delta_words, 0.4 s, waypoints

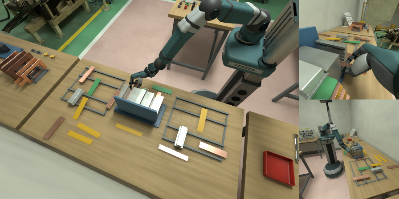R -110 783 533, -29 78 -56, -92 -7 38, 6, tips 19 31 124, 18 60 126, 6 45 62. Base. Camera 842, -1 87 50, 100 1 0

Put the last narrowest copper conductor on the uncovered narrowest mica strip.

R left 1 down 2 away 1 tipright 2 close 6t502519494i501478491 B500500500
